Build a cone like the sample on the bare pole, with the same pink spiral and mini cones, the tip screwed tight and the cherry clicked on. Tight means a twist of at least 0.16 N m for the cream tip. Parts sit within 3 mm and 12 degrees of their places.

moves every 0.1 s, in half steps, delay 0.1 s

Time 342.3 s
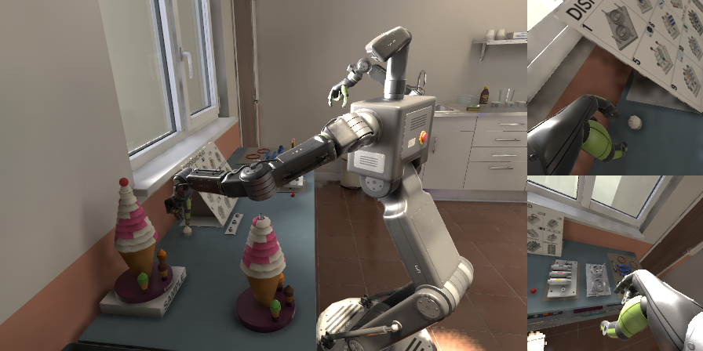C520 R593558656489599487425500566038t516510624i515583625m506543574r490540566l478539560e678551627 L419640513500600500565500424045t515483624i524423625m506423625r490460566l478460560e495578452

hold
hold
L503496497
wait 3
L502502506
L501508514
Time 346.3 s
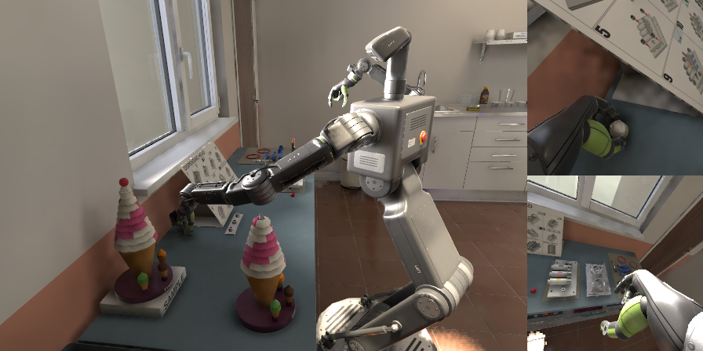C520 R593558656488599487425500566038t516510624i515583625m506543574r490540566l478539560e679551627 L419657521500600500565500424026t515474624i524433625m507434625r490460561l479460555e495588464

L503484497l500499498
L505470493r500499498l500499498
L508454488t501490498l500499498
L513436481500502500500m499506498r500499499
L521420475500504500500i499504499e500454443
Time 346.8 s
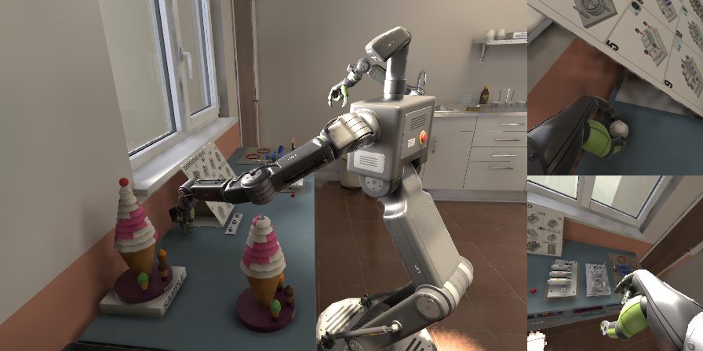C520 R593558656489599487425500566038t516510624i515583625m506543574r490540566l478539560e679551627 L420649519500600500564500423025t515474624i524433625m507434625r490459557l478459552e495583457

L528410472500504500500t501489497i499505499r499499499e502442436
L537406472502506499500r499499499e507446440
L544406482502508499500e509450448
L548408492499508498500r500499499e512448454
L552414507499506498500
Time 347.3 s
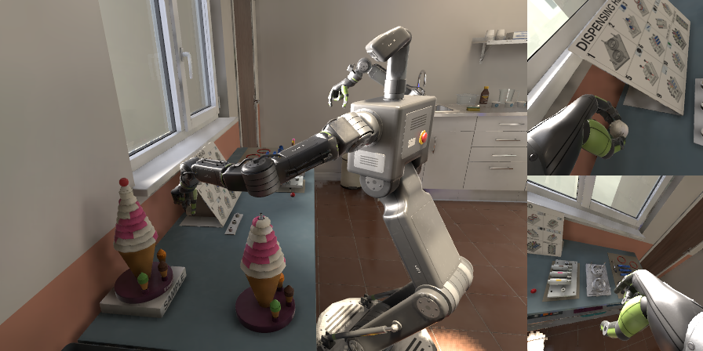C520 R593558656488599487425500566038t516510624i515583625m506543574r490540566l478539560e678551627 L429625513499600500560500420025t515473624i524433625m506434625r490458556l478458551e497568440

L557418523502506499500
L562424537502508499500
L565432548499508498500
L566438555500506500500
L565442560502506499500
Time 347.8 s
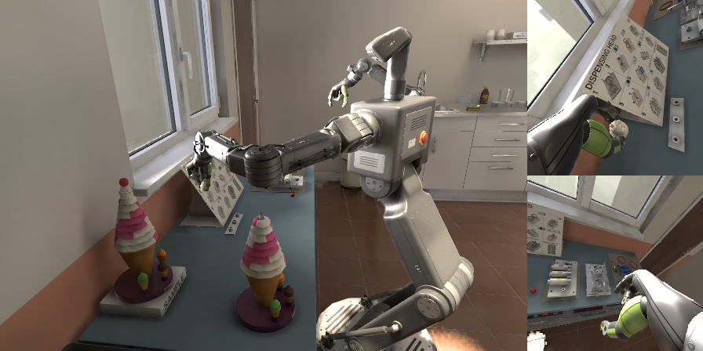C520 R593558656489599487425500566038t516510624i515583625m506543574r490540566l478539560e678551627 L445605522500600499555500416025t515473624i524433625m506434625r490457556l478458551e498562438

L563446565502508499500
L563450567500508500500
L564452569499506498500
L564452569499506498500
L566452568500508500500
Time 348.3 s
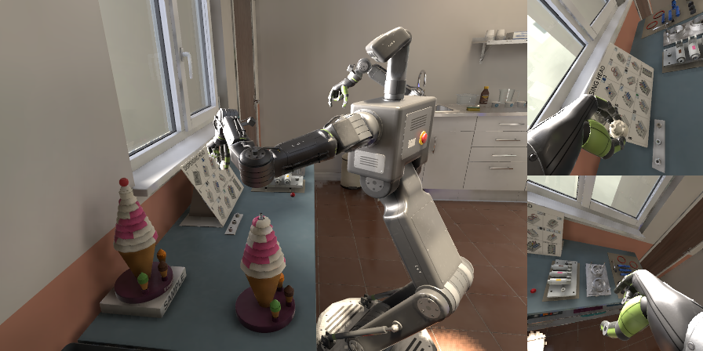C520 R593558656489599487425500566038t516510624i515583625m506543574r490540566l478539560e678551627 L461593539500600500550500414025t515473624i524433625m506434625r490457556l478458551e493566448

L564452566500508500500
L563452565500506500500
L562454563502506499500
L556460555t500490498
L545470546500502500500
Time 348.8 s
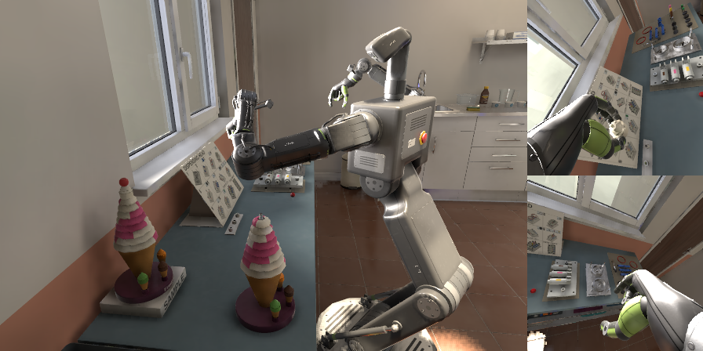C520 R593558656489599487425500566038t516510624i515583625m506543574r490540566l478539560e678551627 L479579559500600500544500410025t515473624i524433625m506434625r490457556l478458551e487568473

L534478535
L521486522e497488528
L512492508
hold
hold
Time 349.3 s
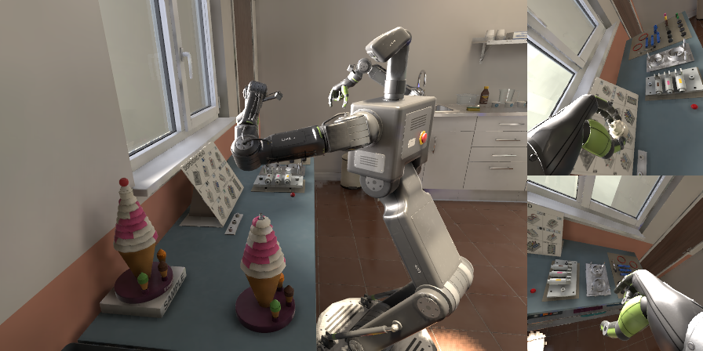C520 R593558656488598487425500566038t516510624i515583625m506543574r490540566l478539560e678551627 L486575566500600500544500410025t515473624i524433625m506434625r490457556l478458551e486565480

hold
hold
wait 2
L497500497
hold
hold
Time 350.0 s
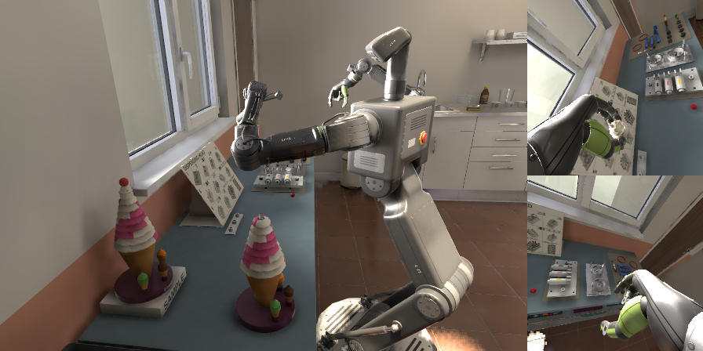C520 R593558656488598487425500566038t516510624i515583625m506543574r490540566l478539560e678551627 L486575566500600500544500410025t515473624i524433625m506434625r490457556l478458551e486566480

hold
B500501503
B498504510
B496509521
B494514532
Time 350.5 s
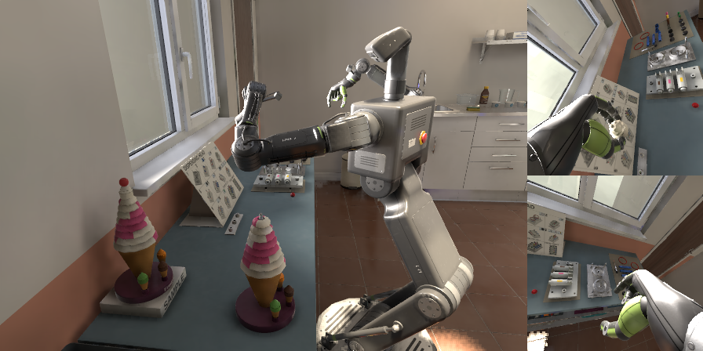C520 R590559655489598487424500565038t516510624i515583625m506543574r490540566l478539560e677551627 L484575563500600499546500411025t515473624i524433625m506434625r490457556l478458551e486566477

B492518543
B490521552
B488524560
B487527566
B486529572
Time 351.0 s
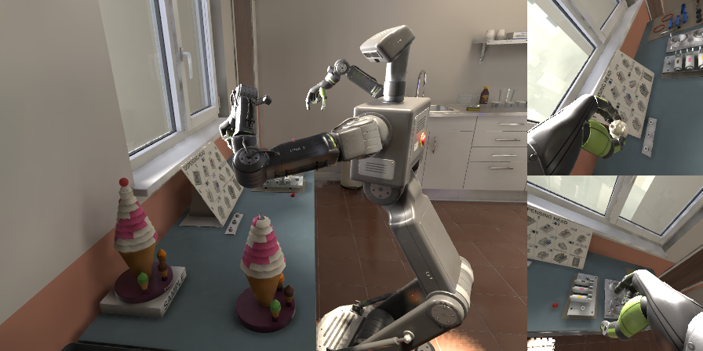C520 R559558636491598485413500549038t516510624i515583625m506543574r490540566l478539560e652551626 L472575526500600500562500421025t515473624i524433625m506434625r490457556l478458551e490566445

B485530575
B485531577
B485531577
B485531576
B485529572
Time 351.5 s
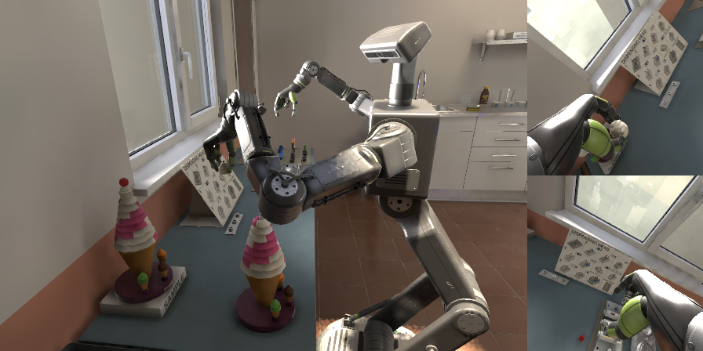C520 R519558597496598483402500522038t516510624i515583625m506543574r490540566l478539560e612551615 L468575467500600500582500442025t515473624i524433625m506434625r490457556l478458551e508566396

B487527567
B488525561
B490522553
B492518545
B494514535
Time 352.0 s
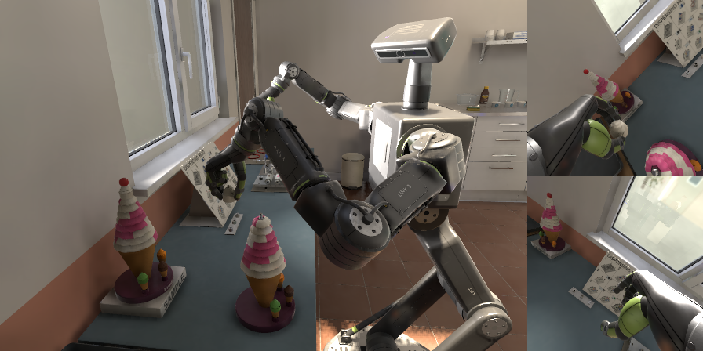C520 R496558556500599483400500497038t516510624i515583625m506543574r490540566l478539560e578551594 L479575416500600500594500465025t515473624i524433625m506434625r490457556l478458551e539566354

B495510524
B498505512
hold
hold
hold
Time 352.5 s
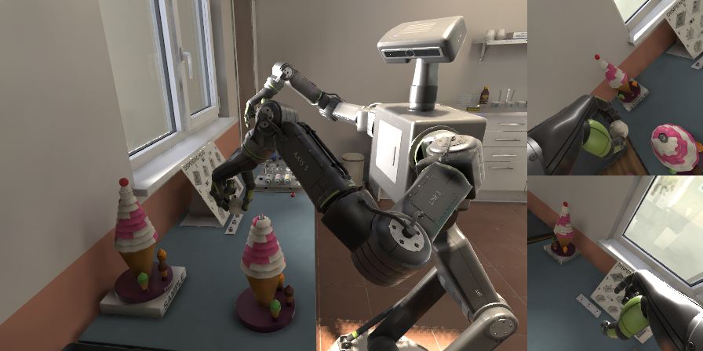C520 R493558548501599483400500492038t516510624i515583625m506543574r490540566l478539560e573551589 L482575408500600500595500469025t515473624i524433625m506434625r490457556l478458551e545566348

hold
hold
hold
hold
hold
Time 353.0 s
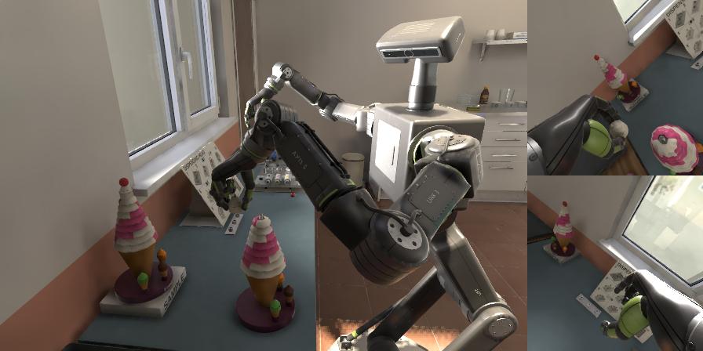C520 R493558548501599483400500493038t516510624i515583625m506543574r490540566l478539560e573551589 L482575408500600500595500469025t515473624i524433625m506434625r490457556l478458551e545566349

hold
L507500502
L517504504500502500500
L528508508500504500500
L537512514500504500500
L540514517500504500500
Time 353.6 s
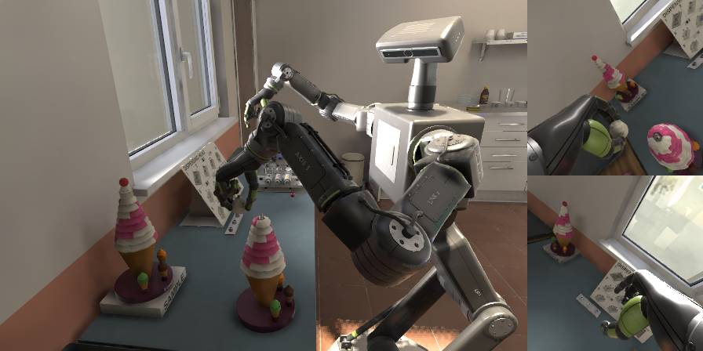C520 R493558548501598483400500492038t516510624i515583625m506543574r490540566l478539560e573551589 L486577410500600500594500467025t515473624i524433625m506434625r490457556l478458551e547567347

L540512517500506500500
L529508513
L515504506
L508502501
L506500501
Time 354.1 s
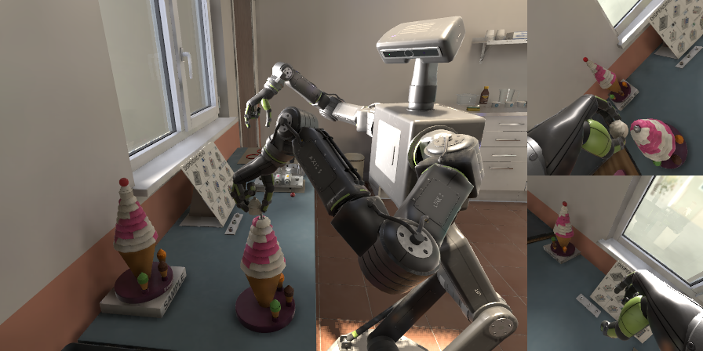C520 R493558548501598483400500493038t516510624i515583625m506543574r490540566l478539560e573551589 L493579414500600500593500464025t515473624i524433625m506434625r490457556l478458551e548568346

hold
Lt500490498i499506499
hold
hold
hold
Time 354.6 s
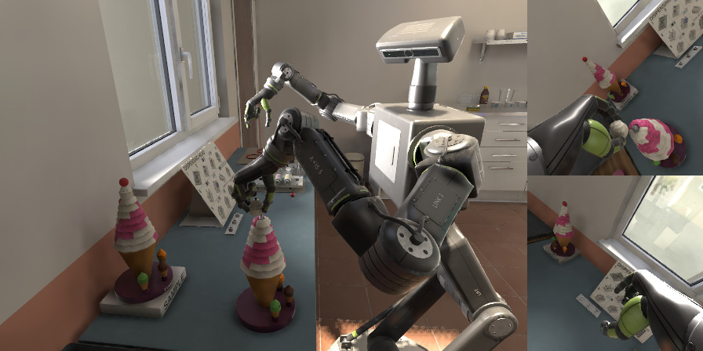C520 R493558548501598483400500492038t516510624i515583625m506543574r490540566l478539560e573551589 L494580414500600500593500464025t514474624i524433625m506435625r490457556l478458551e548568346

Le503490495
Le510466484
Le515452477
Le516450479
Le516452482
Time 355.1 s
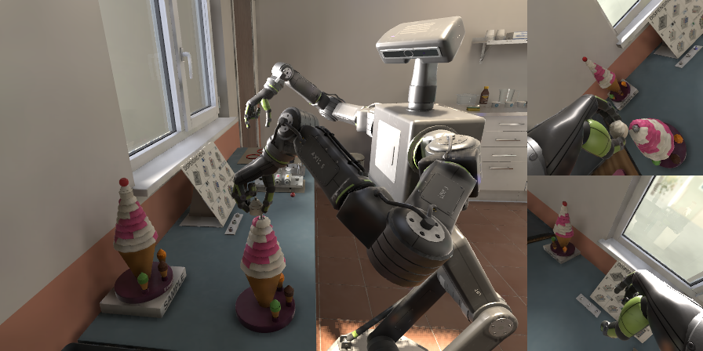C520 R493558548501598483400500493038t516510624i515583625m506543574r490540566l478539560e573551589 L494580414500600500593500464025t514474624i524433625m506435625r490457556l478458551e550562344

L502496499501500502500e514454486
Re499500498 Le514458489
Le514456491
Le512454495
Le512460495
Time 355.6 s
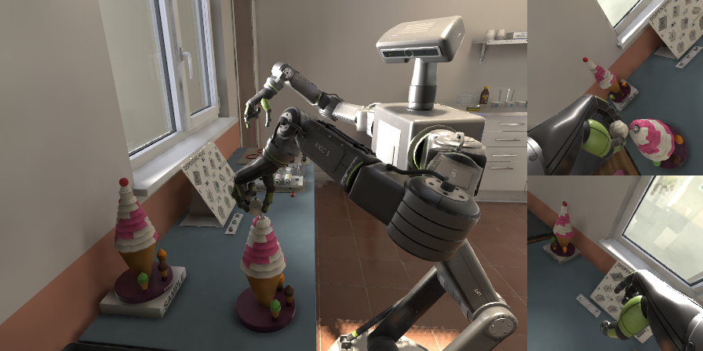C520 R493558548501598483400500493038t516510624i515583625m506543574r490540566l478539560e573551589 L494580414500600500593500464025t514474624i524433625m506435625r490457556l478458551e555547340

Le512458498
L503498500e510460500
Le511458501
Le511456504
Lt502489497e511458504
